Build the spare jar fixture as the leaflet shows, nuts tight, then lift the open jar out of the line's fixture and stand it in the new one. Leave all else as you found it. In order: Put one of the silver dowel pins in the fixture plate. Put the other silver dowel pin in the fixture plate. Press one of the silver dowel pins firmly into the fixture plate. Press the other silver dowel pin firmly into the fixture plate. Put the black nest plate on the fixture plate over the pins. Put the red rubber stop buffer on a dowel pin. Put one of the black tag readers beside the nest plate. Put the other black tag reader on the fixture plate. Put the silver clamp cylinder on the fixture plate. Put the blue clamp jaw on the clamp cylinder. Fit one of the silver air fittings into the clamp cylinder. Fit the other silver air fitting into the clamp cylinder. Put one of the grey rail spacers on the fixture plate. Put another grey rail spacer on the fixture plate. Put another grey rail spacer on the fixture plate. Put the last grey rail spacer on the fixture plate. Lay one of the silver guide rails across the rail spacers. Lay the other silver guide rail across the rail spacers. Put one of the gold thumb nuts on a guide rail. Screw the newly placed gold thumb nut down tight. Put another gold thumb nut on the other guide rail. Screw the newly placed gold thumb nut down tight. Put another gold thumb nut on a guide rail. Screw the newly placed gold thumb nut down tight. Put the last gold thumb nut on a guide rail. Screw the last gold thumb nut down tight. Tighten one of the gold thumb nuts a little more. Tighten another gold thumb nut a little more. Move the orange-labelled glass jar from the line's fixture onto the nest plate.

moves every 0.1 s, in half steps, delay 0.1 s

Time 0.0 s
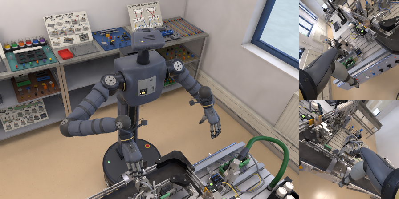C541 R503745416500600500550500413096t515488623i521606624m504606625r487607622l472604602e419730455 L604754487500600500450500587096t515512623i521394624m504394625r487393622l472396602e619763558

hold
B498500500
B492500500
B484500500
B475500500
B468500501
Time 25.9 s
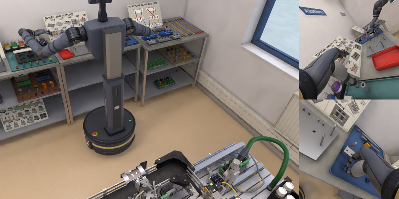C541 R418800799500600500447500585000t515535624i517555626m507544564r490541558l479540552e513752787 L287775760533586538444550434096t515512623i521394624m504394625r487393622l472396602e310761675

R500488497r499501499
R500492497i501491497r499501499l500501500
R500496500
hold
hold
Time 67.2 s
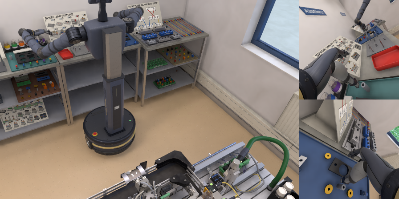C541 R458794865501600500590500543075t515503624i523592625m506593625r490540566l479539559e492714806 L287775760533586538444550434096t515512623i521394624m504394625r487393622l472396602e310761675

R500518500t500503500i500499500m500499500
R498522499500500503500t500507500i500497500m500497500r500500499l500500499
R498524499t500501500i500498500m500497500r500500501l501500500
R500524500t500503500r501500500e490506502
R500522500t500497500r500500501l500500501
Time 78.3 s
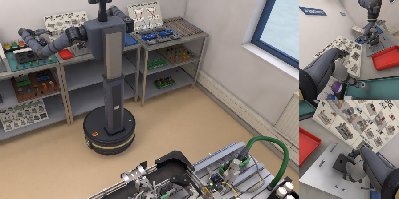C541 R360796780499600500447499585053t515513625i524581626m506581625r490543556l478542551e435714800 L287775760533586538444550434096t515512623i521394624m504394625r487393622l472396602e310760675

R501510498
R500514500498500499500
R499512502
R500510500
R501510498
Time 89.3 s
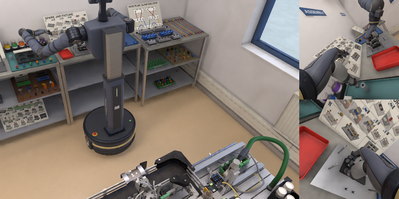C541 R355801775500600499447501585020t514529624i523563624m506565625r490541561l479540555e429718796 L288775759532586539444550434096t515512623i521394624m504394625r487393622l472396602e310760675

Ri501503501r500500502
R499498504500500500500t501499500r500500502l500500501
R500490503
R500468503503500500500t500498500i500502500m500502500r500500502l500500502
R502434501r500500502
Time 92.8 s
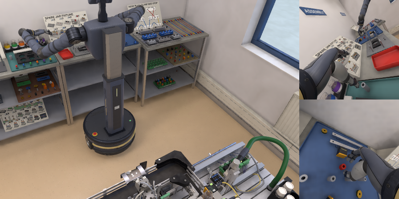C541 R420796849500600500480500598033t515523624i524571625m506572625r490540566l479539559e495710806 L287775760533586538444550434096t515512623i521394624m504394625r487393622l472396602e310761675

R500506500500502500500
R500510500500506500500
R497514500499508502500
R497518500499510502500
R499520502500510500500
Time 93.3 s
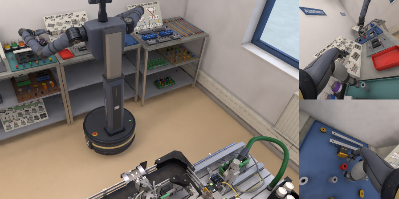C541 R420799850499600500486500599033t515523624i524571625m506572625r490540566l479539559e493712806 L287775760533586538444550434096t515512623i521394624m504394625r487393622l472396602e310761675

R500520503500510500500
R500520500500510500500
R500516500500508500500
R500512500500508500500
R503512500500506500500
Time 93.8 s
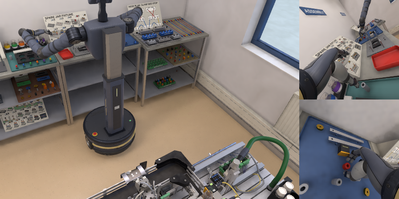C541 R420804850499600500495500600033t515523624i524571625m506572625r490540566l479539559e489715807 L287775760533586538444550434096t515512623i521394624m504394625r487393622l472396602e310761675

R503510500500504500500
R500506500
hold
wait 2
Rt500505500i500495500m500495500
hold
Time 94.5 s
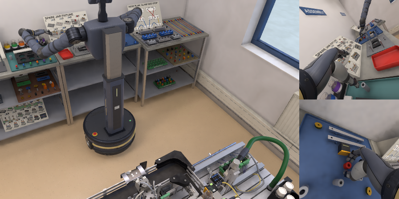C541 R420805850499600500496500600033t515523624i524571625m506571625r490540566l479539559e489716807 L287775760533586538444550434096t515512623i521394624m504394625r487393622l472396602e310761675

Ri500495500m500495500
Rt500504500i500495500m500495500
Rt500503500i500495500m500495500
Rt500503500i500495500m500495500
Rt500501500i500494500m500495500
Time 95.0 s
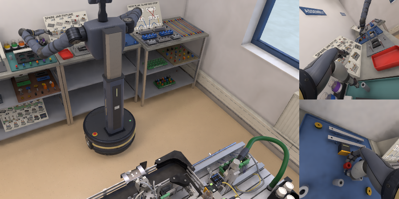C541 R420805850499600500496500600019t515529624i524563626m506563625r490540566l479539559e489716807 L287775760533586538444550434096t515512623i521394624m504394625r487393622l472396602e310761675

Rt501503499i499498499m500499499
Rt501510497i499496498m500497498r500501498l500500498
Rt502517495i499495497m500495497r500500497
Rt502517495i499493498m500493497l500500497
Ri499492497r500500497
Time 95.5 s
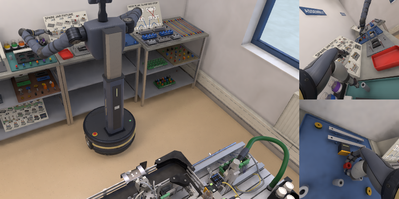C541 R420805850499600500496500600016t515531624i524562625m506562625r490540564l479539558e489716807 L287775760533586538444550434096t515512623i521394624m504394625r487393622l472396602e310761675

Rt501515496r500500497l500500498
Ri498491497l500500498
Ri498492498r500500497l501501498
R500490500
R500474500r500500497l500501498
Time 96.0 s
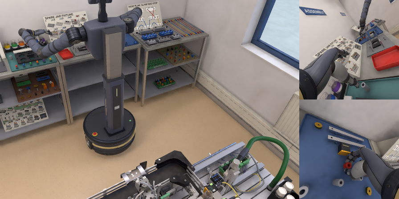C541 R420805850500600500496500600016t515531624i524562625m506562625r491540560l479540554e489715807 L287775760533586538444550434096t515512623i521394624m504394625r487393622l472396602e310761675

R499450502
R497428500
R492424491r499501499l500501498
R482434475498494499500
R471452456498490499500e496472499
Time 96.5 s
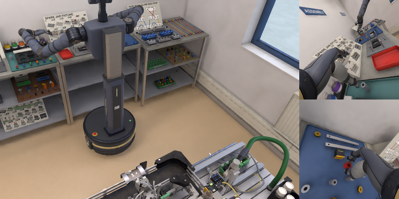C541 R418789849499600500496500600016t515531624i524562625m506562625r490540557l479541552e492708806 L287775760533586538444550434096t515512623i521394624m504394625r487393622l472396602e310761675

R464472440500486500500r500501499
R461484430500484500500
R461484427500484500500
R459482426500484500500r500502499
R457484426500484500500
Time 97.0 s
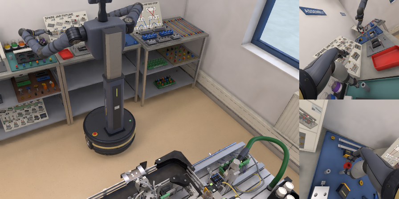C541 R408782831500600500482500598016t515531624i524562625m506562625r490541556l478542551e488704807 L287775760533586538444550434096t515512623i521394624m504394625r487393622l472396602e310761675

R454488427498482499500
R451492430498482499500e452488505
R449496433500484500500
R443500434500484500500
R442502432500482500500
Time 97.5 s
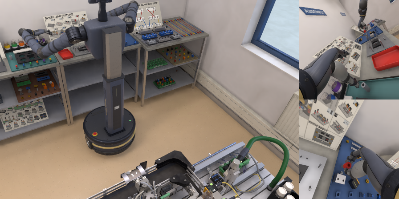C541 R394779811500600500466500594016t515531624i524562625m506562625r490543556l478542551e474702808 L287775760533586538444550434096t515512623i521394624m504394625r487393622l472396602e310760675

R442498432499482502500
R442496432499482502500
R442498432500484500500
R448510440500486500500
R461530456500488500500e448514491
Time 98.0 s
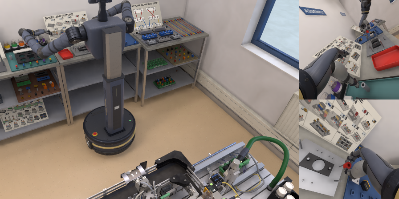C541 R378779793500600500451500587016t515531624i524562625m506562625r490543556l478542551e456704807 L287775760533586538444550434096t515512623i521394624m504394625r487393622l472396602e310760675

R476546476499492502500
R492556488
R499552494
R503538500500500500500t500515495
R503522500
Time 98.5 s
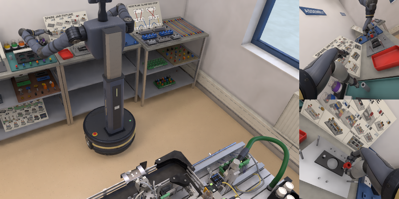C541 R374792787500600499447501585016t515531624i524562625m506562625r490543556l478542551e450711806 L287775760533586538444550434096t515512623i521394624m504394625r487393622l472396602e310760675

hold
hold
R500500500
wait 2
R502504501502500501500
R502508501
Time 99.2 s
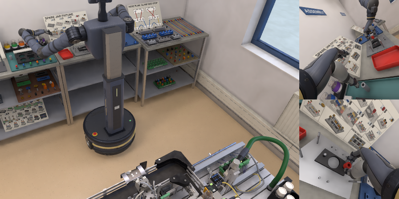C541 R374794787500600500447500585015t514531624i524562625m506562625r490543556l478542551e450712806 L287775760533586538444550434096t515512623i521394624m504394625r487393622l472396602e310760675

R502508501
R500508500
R500510500
R499510502
R499510502
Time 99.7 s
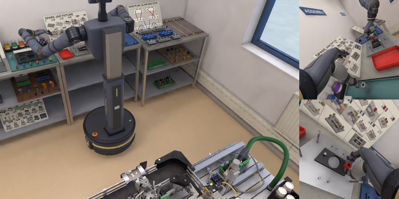C541 R374797788500600500447500585015t514531624i524561625m506562625r490543556l478542551e450714806 L287775760533586538444550434096t515512623i521394624m504394625r487393622l472396602e310760675

R499508502
R499510502
R500510500
R500510500
R500510500
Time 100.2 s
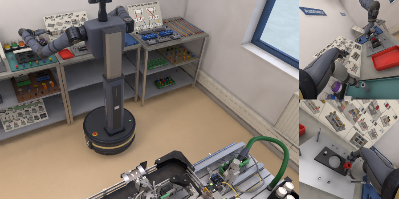C541 R374799788500600500447500585016t514531624i524561625m506562625r490543556l478542551e449716805 L287775760533586538444550434096t515512623i521394624m504394625r487393622l472396602e310760675

R500508503
R500510503
Rt503516495
R499500502
hold
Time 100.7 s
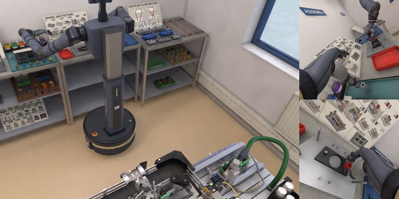C541 R374800788499600500447499585015t514531624i524561625m506562624r490543556l478542551e449716805 L287775759533586538444550434096t515512623i521394624m504394625r487393622l472396602e310760675

hold
R500502500
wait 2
Rt503517495
R500506500t504523491i498489496m499490496
R500512500t504524491
